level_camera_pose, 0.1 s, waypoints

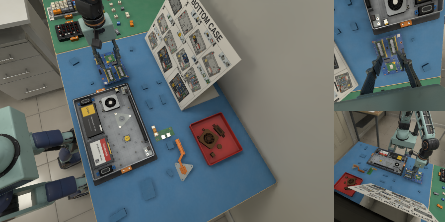R -186 571 442, 2 100 -5, -91 0 -42, 51. Camera 632, 8 92 37, 100 -8 0
R453643361502600495409500458051

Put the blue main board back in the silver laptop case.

R452647367501600499410501457051
